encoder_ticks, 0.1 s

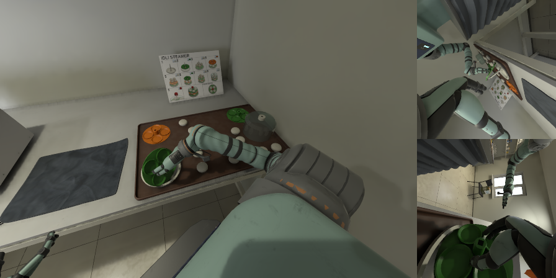R joints 8 41 -17 127 91 -69 -52, 374 -129 1085, 58 26 -77, -18 97 18, 47, tips 13 9 104, 18 69 105, 3 69 105. L joints -8 75 -16 127 -37 26 0, 369 224 1140, 90 -38 -21, 39 92 0, 81, tips 13 10 103, 18 -89 104, 3 -90 105. Torso joints 417. Base. Head -44 47. Camera 53 -54 1550, 49 -47 -73, -69 -72 1
2144,2516,1860,3497,3078,1258,1455,47,13,9,104,18,69,105,3,69,105,1956,2896,1869,3490,1631,2349,2049,81,13,10,103,18,-89,104,3,-90,105,417,0,0,2048,1550,2580

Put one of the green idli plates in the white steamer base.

2139,2512,1858,3493,3075,1262,1445,42,13,15,104,18,67,105,3,67,105,1956,2896,1870,3490,1632,2349,2049,81,13,10,103,18,-89,104,3,-89,105,417,0,0,2048,1551,2580
